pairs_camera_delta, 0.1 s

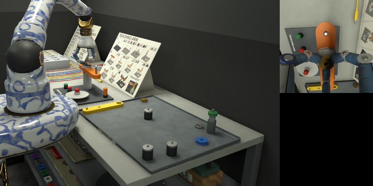R -272 -148 1531, -3 95 32, 100 4 -3, 26, tips 0 -21 132, 18 10 132, -19 11 132. Base. Camera 499, 3 -95 -32

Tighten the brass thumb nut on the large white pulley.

position x=+0 y=-2 z=-1 rotation rx=-0.4 ry=+23.4 rz=+7.4 grip=-15 thumb thumb_x=+0 thumb_y=+8 thumb_z=-5 index index_x=-12 index_y=-5 index_z=-7 middle middle_x=+12 middle_y=-9 middle_z=-9 | base forward=+0 left=+0 turn_left=+0.0
